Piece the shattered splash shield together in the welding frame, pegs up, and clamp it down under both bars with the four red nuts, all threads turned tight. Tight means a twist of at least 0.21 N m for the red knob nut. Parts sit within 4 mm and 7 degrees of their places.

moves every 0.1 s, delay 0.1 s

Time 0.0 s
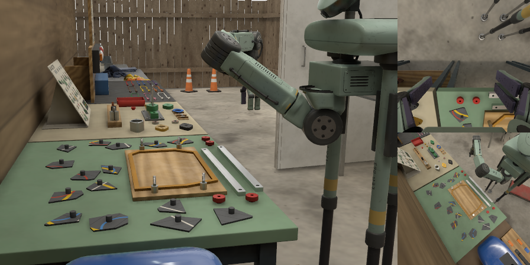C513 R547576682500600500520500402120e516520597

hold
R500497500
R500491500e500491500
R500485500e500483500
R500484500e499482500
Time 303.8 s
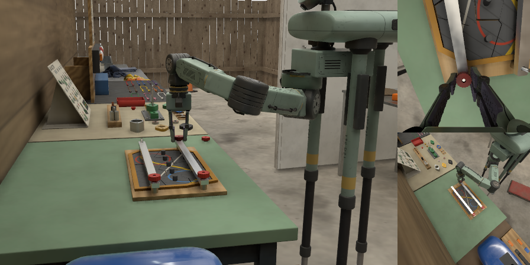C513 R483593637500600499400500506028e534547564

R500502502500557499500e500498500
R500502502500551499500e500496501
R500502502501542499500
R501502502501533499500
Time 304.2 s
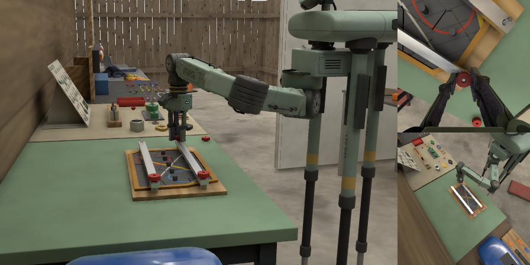C513 R483593637499600499434500575028e534547564

R501502502500525500500e500499500
R501502502500515500500
hold
hold
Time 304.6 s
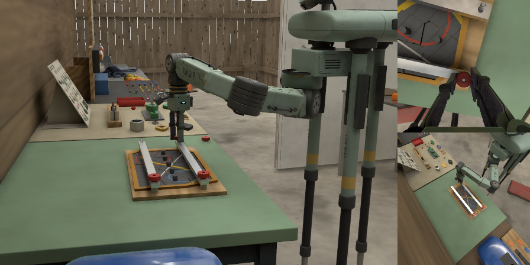C513 R483593637499600500459500591028e533548564

R501502502500518499500e499502500
R501502502500534499500e500499500
R501502502500535499500e503492499
R501502501500530499500
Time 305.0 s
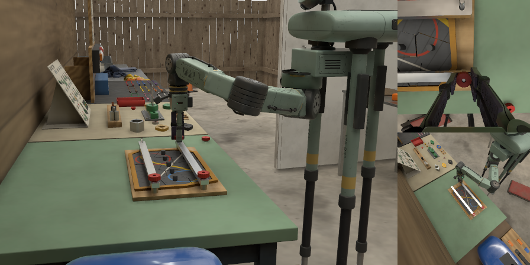C513 R483593637499600500489500599028e534548564

R501502501500519499500
hold
hold
R500500500500500500500
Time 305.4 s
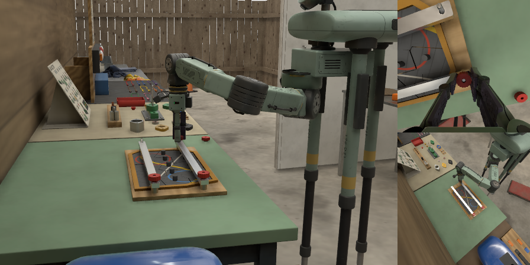C513 R482593637500600500510500600028e534547564

hold
hold
hold
R500500500500500500520
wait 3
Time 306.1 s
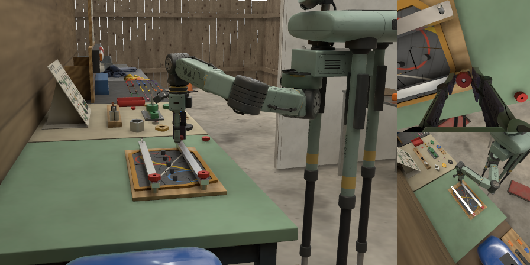C513 R482593637500600500510500600038e534547564

hold
hold
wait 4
R500498500500501500500
R500497500500502500500
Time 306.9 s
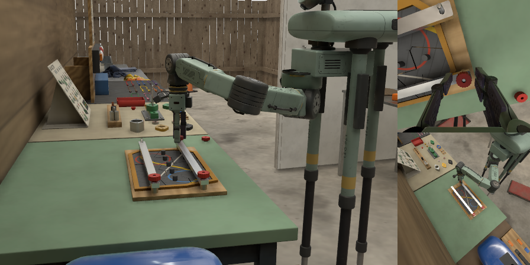C513 R482593637500600500510500600048e534547564

hold
hold
R501495501
R502490501500499500500
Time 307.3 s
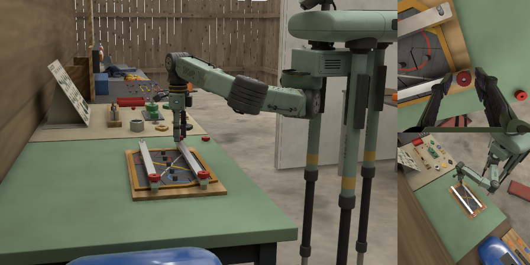C513 R483592637500600500511500599048e534547564

R502489502500497500500
R501490503500493500500
R503494507500482500500e499489504
R506498511500470500500e500484505
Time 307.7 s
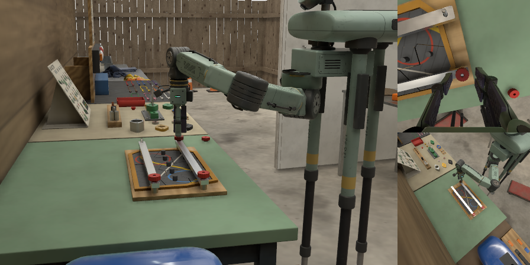C513 R483588638499600500502500600048e533545565

R507500514500461500500e499483506
R508500516500457500500e499482507
R508501517500455500500e500480508
R509500517501454500500e500479510
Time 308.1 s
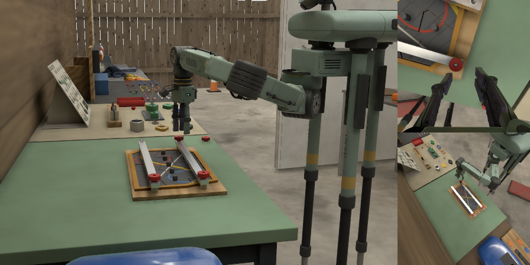C513 R487588645500600499446500584048e533537568

R509499517501453500500e495492507
R509500517501454500500e493496508
R508501517500453500500e490502508
R508500517500453500500e489502509
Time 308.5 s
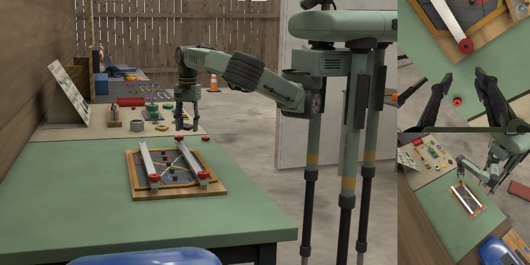C513 R490588652500600500404500529048e532532571

R508500517501454500500e489504508
R509500517501454500500e491499509
R509500517500455500500e490500510
R508500517500454500500e491498511
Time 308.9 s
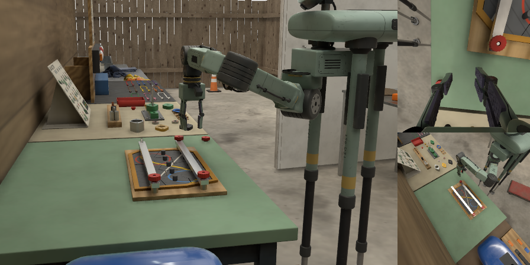C513 R494588660500600500408500460048e527532575

R508500517500453500500e490500511
R509500517500453500500e488503511
R509500517501454500500e490501511
R508500517501454500500e489504511
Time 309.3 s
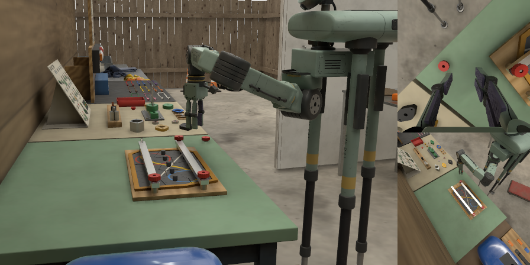C513 R498588668500600499456499410048e522532580

R508500517500454500500e490500512
R508501516500457500500e489503512
R506504512500466500500e491504509
R504508508501477500500
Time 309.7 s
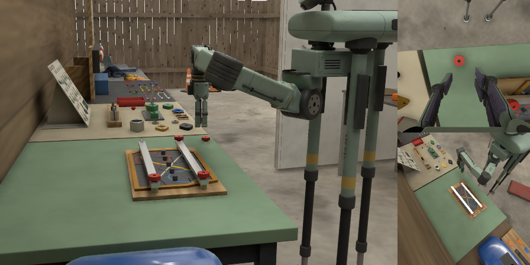C513 R502588675500600499520499402048e518533586

R502512504501488500500
R501513502
R500509501
R500502500500500500500
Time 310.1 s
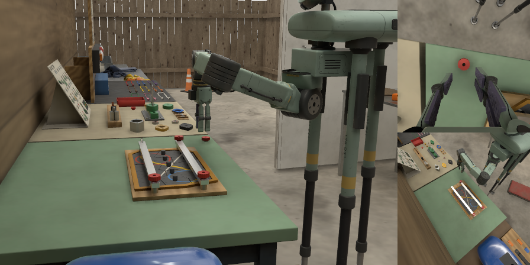C513 R502593676500600500535500406048e516534587

hold
hold
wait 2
R500501500
hold
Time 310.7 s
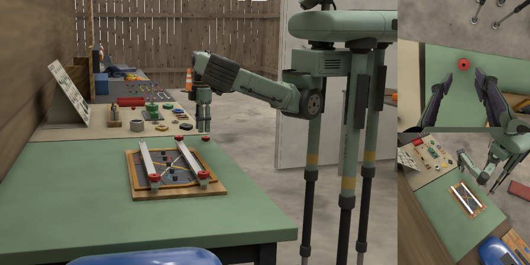C513 R502593676500600500535500406048e516534587

R500501500
hold
hold
R505507502
R510514504
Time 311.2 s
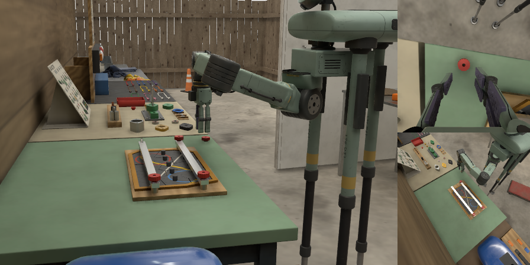C513 R502594676500600500535500406048e516535587

R510518504
R507519503
R504517502
R501513501e499502500
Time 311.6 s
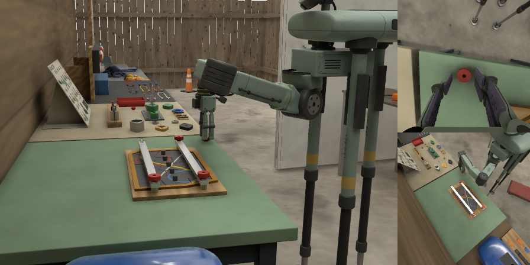C513 R506602678500600500535500406048e514537588

R500507500
hold
hold
R500502500500500500490
R500502500500500500490
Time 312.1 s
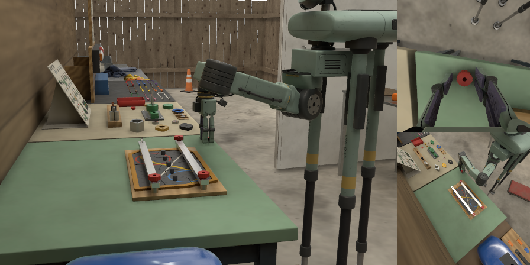C513 R506604678500600500535500406048e514538588

R500502500500500500490
R500502500500500500490
R500502500500500500482
hold
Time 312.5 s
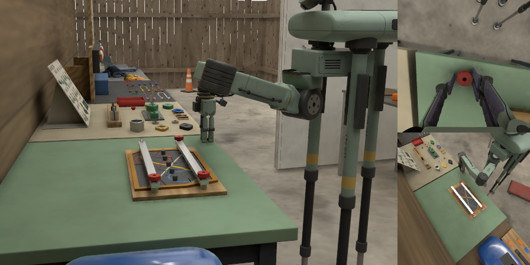C513 R506604678500600500535500406037e514538588

hold
hold
hold
hold
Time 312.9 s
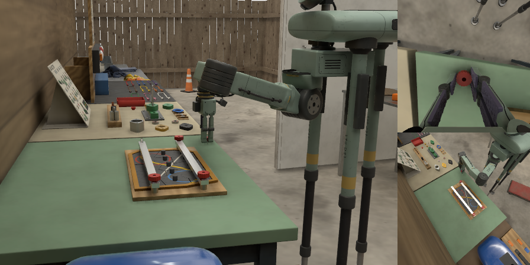C513 R506604678500600500535500406029e514538588

R500497500500500500490
R500488500
R498475498500498500500
R495464495500496500500
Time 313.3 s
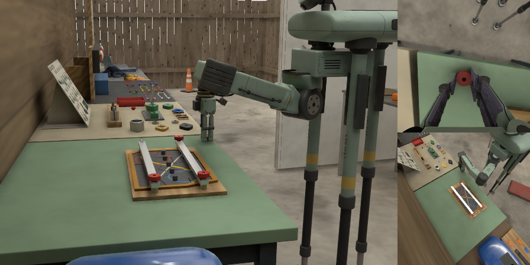C513 R506602678500600500535500406028e514537588

R487464487500488500500
R476471476500476500500e514494485
R465481466500466499500e514504480
R457493459499459499500
